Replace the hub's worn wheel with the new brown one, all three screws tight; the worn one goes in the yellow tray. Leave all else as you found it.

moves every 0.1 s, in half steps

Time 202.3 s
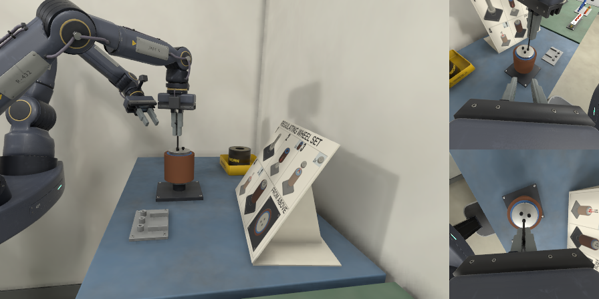C513 R465540467500600500600500494005e416473406 L437537501556561444429500429030e348451509

hold
R498492496500492500500
R501486497500480500500
R501486497500444500500
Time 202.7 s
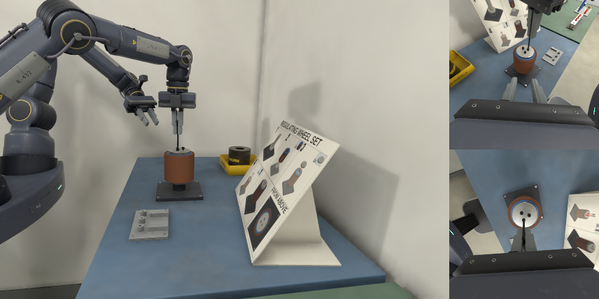C513 R465539467500600500600500500005e416473406 L437537501556561444429500429030e348451509

R502494499500406500500
R504498500500392500500
R505500502500390500500
R502498504500388500500
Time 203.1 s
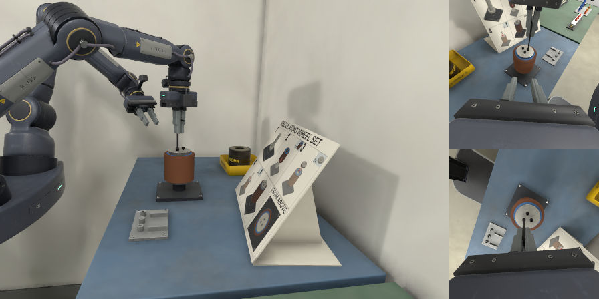C513 R467539467500600500572500570005e419476405 L437537501556561444429500429030e348451509

R501498502500388500500
R499498503500388500500e519518494
R497498504500388500500
R499500503500390500500
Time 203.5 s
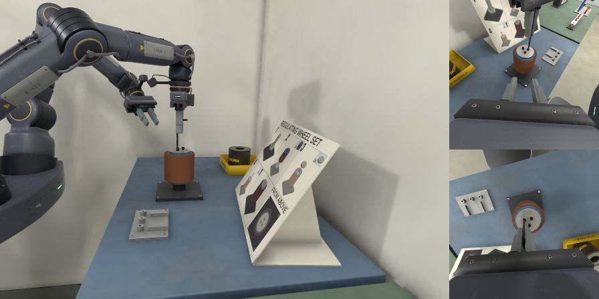C513 R467539469500600500484500599005e423479403 L437537501556561444429500429030e348451509

R497500504500388500500
R495498503500386500500
R495498503500386500500
R494498501500388500500e513518495
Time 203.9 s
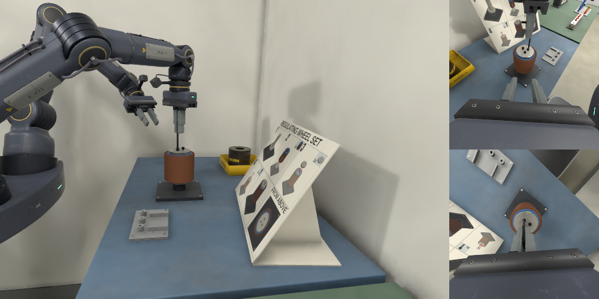C513 R466539470500600500415500553005e425481403 L437537501556561444429500429030e348451509

R493498499500388500500
R492500498500388500500
R490498499500386500500
R492498498500388500500
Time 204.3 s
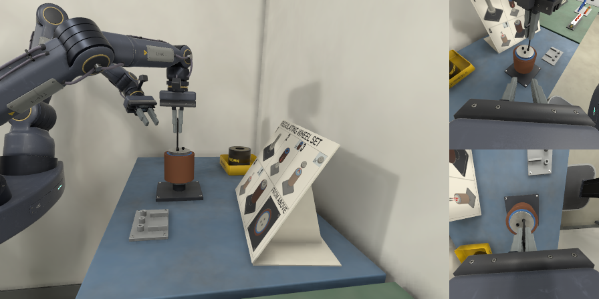C513 R465539470500600500405500470005e427484401 L437537501556561444429500429030e348451509

R494498494500388500500e513514491
R494500494500388500500e514516488
R494500494500388500500e510512490
R494498494500388500500e510512490
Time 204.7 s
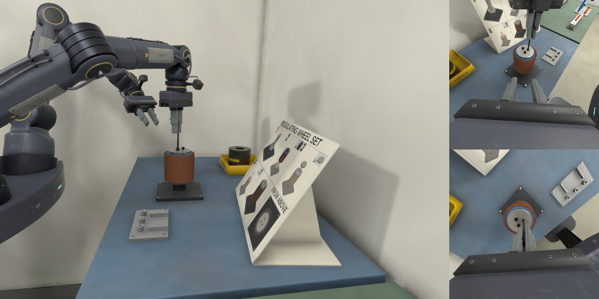C513 R464539469500600499460500408005e429486399 L437537501556561444429500429030e348451509

R496498493500388500500e509512491
R498500492500390500500e509514491
R498498492500390500500e509514491
R499498494500416500500
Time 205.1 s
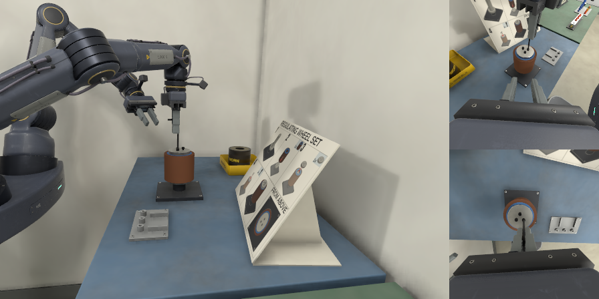C513 R464539468500600500538499408005e431489397 L437537501556561444429500429030e348451509

R501500493500444500500
R498506496501472502500
R499512498
R497508499500508500500
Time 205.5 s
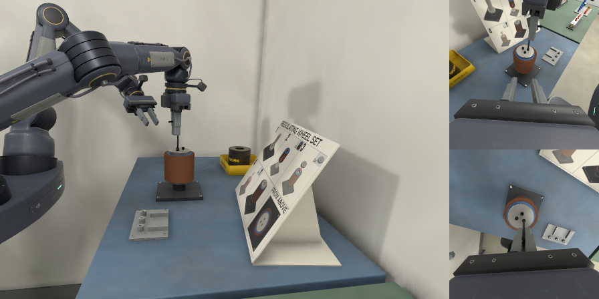C513 R464540468499600500554500416005e432490396 L437537501556561444429500429030e348451509

R498504496499526498500
R497500499499562498500
R498500501500596500500
R499500503500608500500e494494510
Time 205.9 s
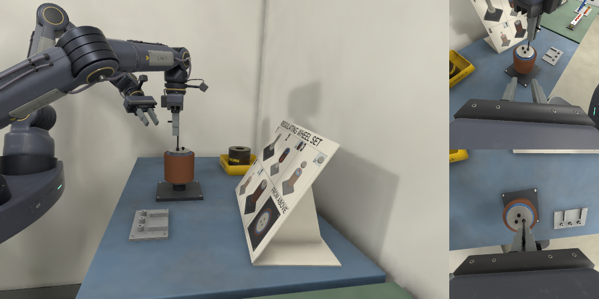C513 R464540468500600501504501400005e431488397 L437537501556561444429500429030e348451509

R499500503499610498500
R501500502499614498500
R503500501500614500500
R504500500498614501500e494494515
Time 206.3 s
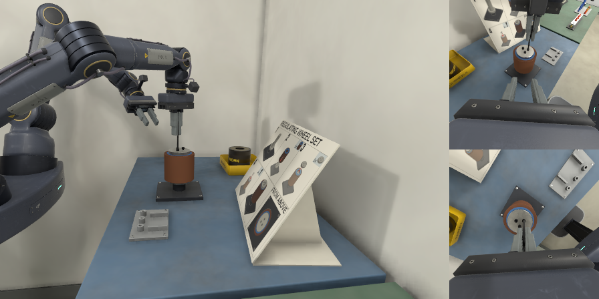C513 R464541470500600501427500432005e429486399 L437537501556561444429500429030e348451509

R504500500498614501500
R504500498497612499500
R504502495497612499500
R504502495497614499500e493496508
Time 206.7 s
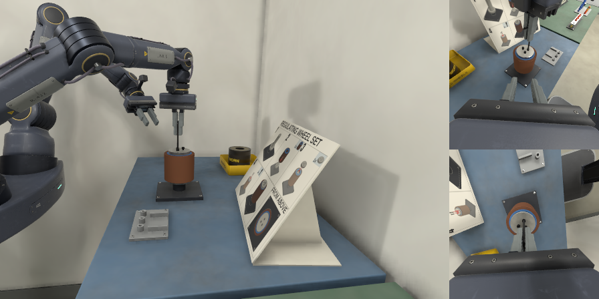C513 R465541470500600500400500500005e427483402 L437537501556561444429500429030e349451509

R503500494498614501500
R504500491500614500500
R502500492498612501500
R501500490498612501500
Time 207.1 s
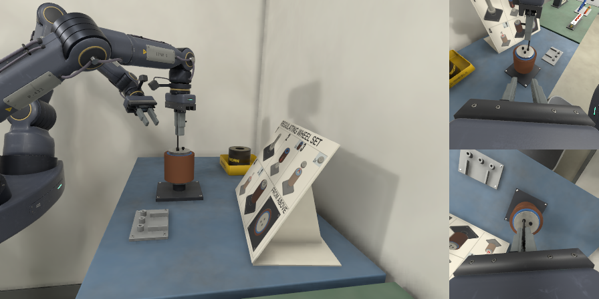C513 R467541470500600501435499576005e425481403 L437537501556561444429500429030e349451509

R500500491497610499500
R499500489497614499500e491492505
R497500490498612501500
R497500490500614500500
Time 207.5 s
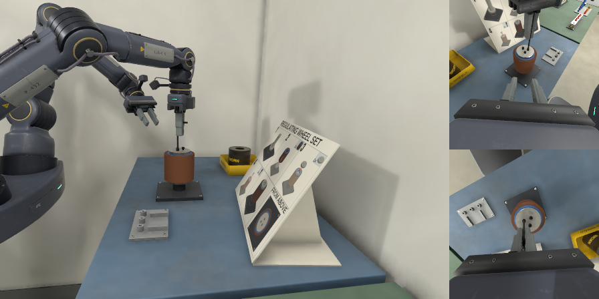C513 R467541468500600501524500597005e422479403 L437537501556561444429500429030e349451509

R495500491500614500500
R493500492500614500500
R493500492498608501500
R493500495498596501500
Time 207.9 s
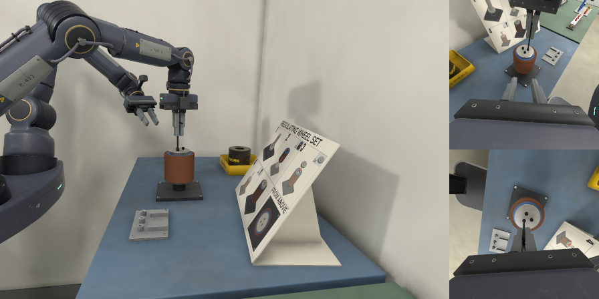C513 R466541467500600500583500555005e419475405 L437537501556561444429500429030e349451509

R494500497500576500500e493496504
R495500496499562498500
R496500497500550500500
R496500497500540500500
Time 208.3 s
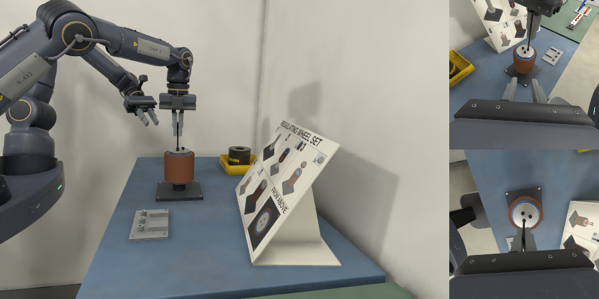C513 R465541467499600500600501509005e417474406 L437537501556561444429500429030e348451509

R496500497499532498500
R498500496499520498500
hold
hold
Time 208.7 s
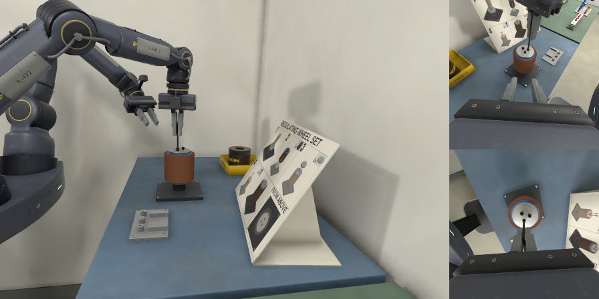C513 R465541467499600500600501499006e416473406 L437537501556561444429500429030e348451509

R501500497501476497500
R501500497501454497500
R499500498500464500500
R499498498
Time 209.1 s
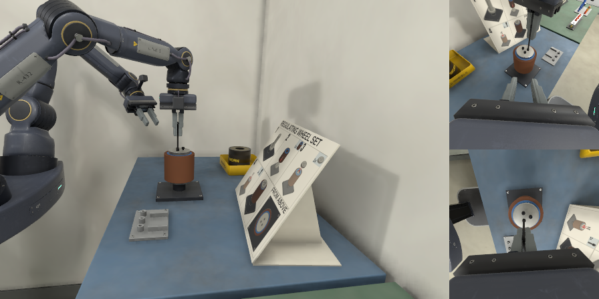C513 R466541467500600500598500520005e417473405 L437537501556561444429500429030e348451509

R499488498
R499478498500492500500
R500480500502452499500
R503492501502412499500
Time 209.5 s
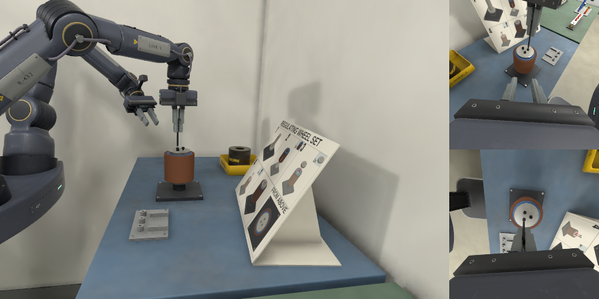C513 R466538467500600500593500536005e417474405 L437537501556561444429500429030e348451509

R504498500500394500500e521518493
R504498503500390500500
R506498506500388500500
R504500507500392500500
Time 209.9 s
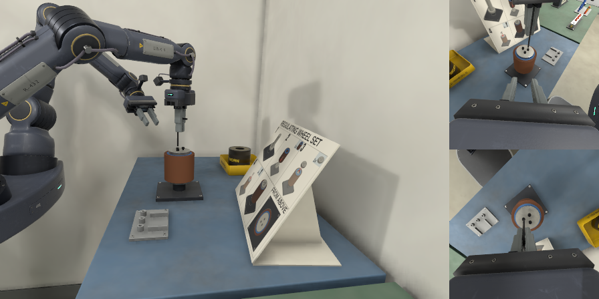C513 R467538468499600500537500593005e421477405 L437537501556561444429500429030e349451509

R504500507500390500500
R504498507500390500500
R502498508500390500500e515524503
R499498507502390499500
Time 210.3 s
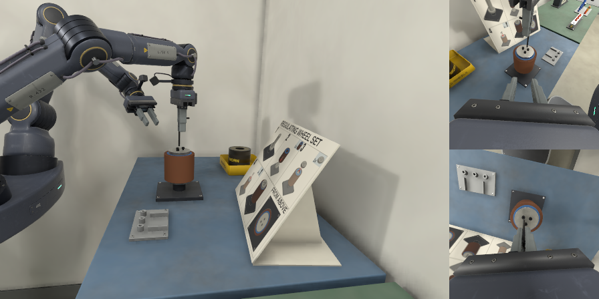C513 R468538471499600500446500584005e424482406 L437537501556561444429500429030e348451509

R498500505502390499500
R497498504500390500500
R497498504500388500500
R497498504500388500500
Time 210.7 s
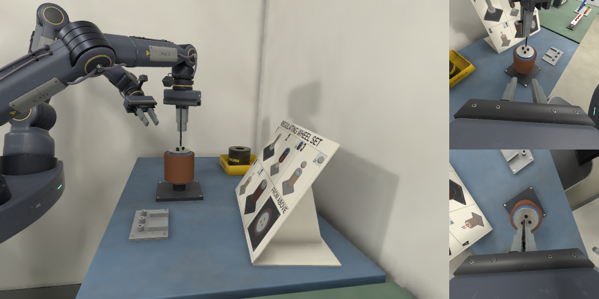C513 R468538472499600500401499516005e426484406 L437537501556561444429500429030e348451509

R496498502500390500500
R496498502499390498500e508514498
R497500499502390499500
R498500496500392500500
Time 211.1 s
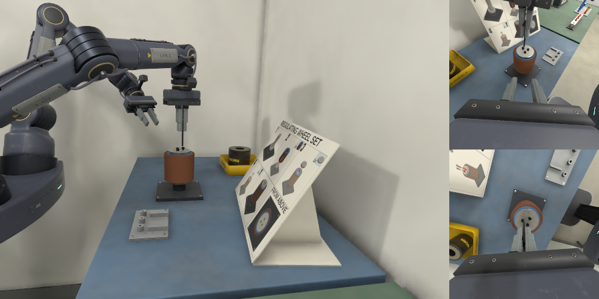C513 R468538473500600500416500446005e427487406 L437537501556561444429500429030e348451509

R498498496500390500500
R497498495500390500500
R496500493500390500500e510512490
R498500492500388500500e510514490
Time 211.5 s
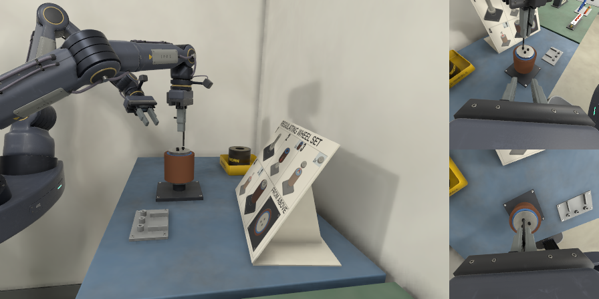C513 R468538472500600499494499400005e429488404 L437537501556561444429500429030e348451509

R500500491500390500500e510514490
R499498494500396500500
R499498494501416502500
R499500494501444502500
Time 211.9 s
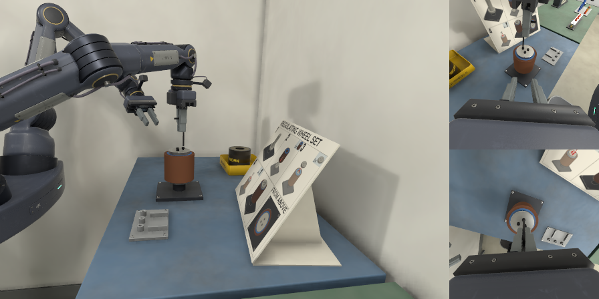C513 R468538471500600500556500417005e431490403 L437537501556561444429500429030e348451509

R500504496502474499500
R499508498502496499500
R497504499500522500500
R496502500500548500500
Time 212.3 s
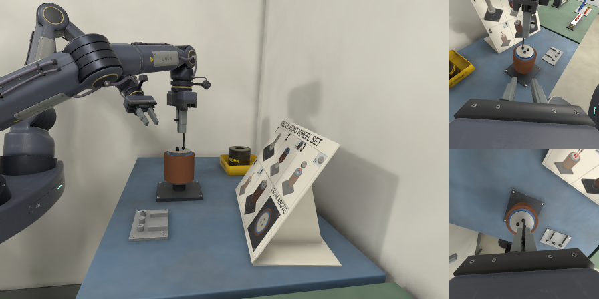C513 R468539471500600500556500417005e431491402 L437537501556561444429500429030e348451509

R496502502500580500500
R496502505500604500500
R498502505500616500500e495498512
R500504504500616500500
